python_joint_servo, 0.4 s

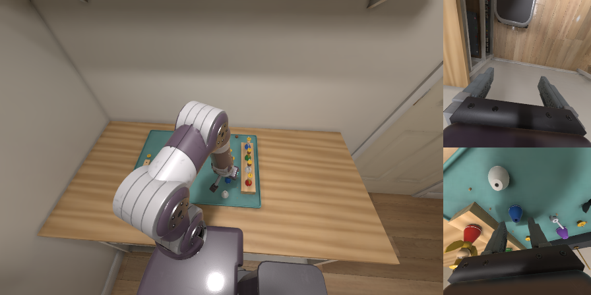R joints 112 -3 73 98 -9 -8 5, -57 -488 856, -11 -32 -94, 95 -30 -1, 45. L joints -16 9 15 103 0 54 16, 403 87 1075, 0 0 -100, 0 100 0, 94. Torso joints 719. Base. Head -86 52. Camera -55 -77 1588, 4 -61 -79, -100 -7 0
right.servo_j([1.961, -0.052, 1.268, 1.710, -0.165, -0.133, 0.085])
right.gripper.move(0.045)
left.servo_j([-0.284, 0.151, 0.260, 1.793, 0.000, 0.938, 0.283])
left.gripper.move(0.094)
torso.move(0.719)
base.move(0.000, 0.000, 0.000)
head.move(-1.499, 0.909)

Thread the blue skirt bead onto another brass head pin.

right.servo_j([1.961, -0.028, 1.294, 1.679, -0.146, -0.152, 0.066])
head.move(-1.497, 0.909)
